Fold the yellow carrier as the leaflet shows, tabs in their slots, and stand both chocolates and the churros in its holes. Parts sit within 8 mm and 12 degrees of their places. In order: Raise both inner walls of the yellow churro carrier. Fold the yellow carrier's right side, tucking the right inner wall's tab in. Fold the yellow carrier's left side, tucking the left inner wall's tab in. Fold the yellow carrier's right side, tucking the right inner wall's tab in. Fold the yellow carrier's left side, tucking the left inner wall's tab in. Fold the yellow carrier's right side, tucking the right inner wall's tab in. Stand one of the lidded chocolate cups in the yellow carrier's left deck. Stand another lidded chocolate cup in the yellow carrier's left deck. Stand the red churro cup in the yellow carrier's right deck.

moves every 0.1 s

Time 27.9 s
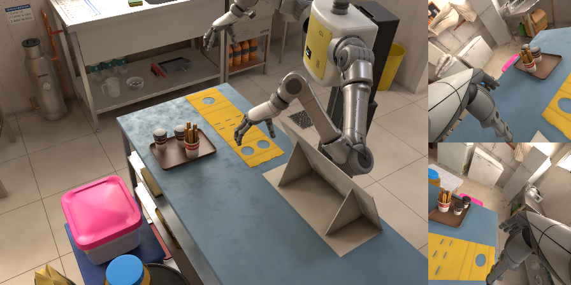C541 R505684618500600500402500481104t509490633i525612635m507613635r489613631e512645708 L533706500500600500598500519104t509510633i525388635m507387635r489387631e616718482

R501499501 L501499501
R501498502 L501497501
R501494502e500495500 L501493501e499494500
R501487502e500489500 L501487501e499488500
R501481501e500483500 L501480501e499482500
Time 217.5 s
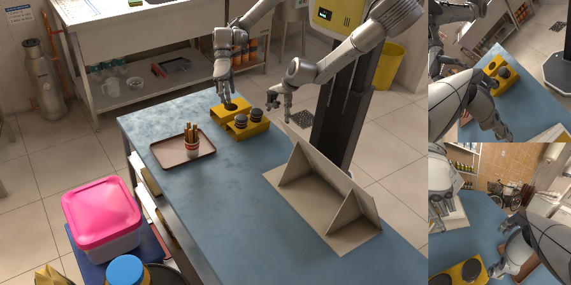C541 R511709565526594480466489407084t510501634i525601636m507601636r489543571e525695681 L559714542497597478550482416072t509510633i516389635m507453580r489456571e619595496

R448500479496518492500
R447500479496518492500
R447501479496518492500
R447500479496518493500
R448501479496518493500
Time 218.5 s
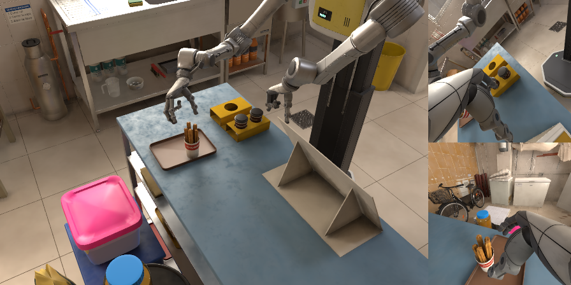C541 R469721545534580450417500444084t510501634i525601636m506601636r489543571e525695656 L559714542497597478550482416072t509510633i516389635m507453580r489456571e619595496

R505533492498509497500
R506520495
hold
R501501500
hold
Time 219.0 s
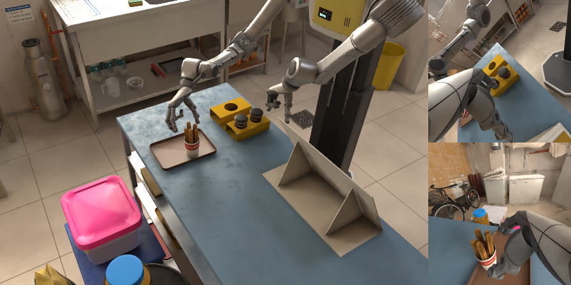C541 R470728543532579447414500449084t510501634i525601636m506601636r489543571e531699653 L559714542497597478550482415072t509510633i516389635m507453580r489456571e619595496

hold
R505508494
R508518487t500502500i500499500m500499500
R511524482i500501500
R511524483t500507500i500498500m500497499r500500499
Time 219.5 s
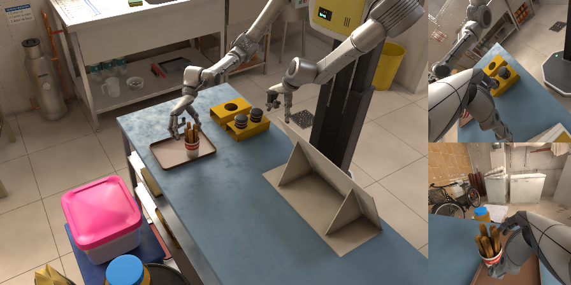C541 R473736537532579447414500448082t511502634i525602636m506600636r489543571e533699648 L559714542497597478550482416072t509510633i516389635m507453580r489456571e619595496

R510522486t500503500m500498500r500500501
R509517489t500502500i500496500m500497500r500500501
R505509494i501500500m500499500
Rt500507500i500498500m500497500r500500499
Rt500501500i500499500m500499500r500500499
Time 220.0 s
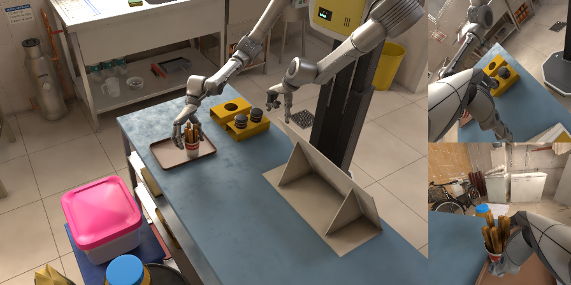C541 R476742533532579447414500449075t511507634i526599636m506597635r489543571e536700644 L559714542497597478550482415072t509510633i516389635m507453580r489456571e619595496

Rt500501500i500496500m500498500r500501500
Rt500502500i500493500m500495500r500500501
Rt501506500i500491500m500492500
Rt501509500i500490500m500490500
Rt502510500i500489500m500489500
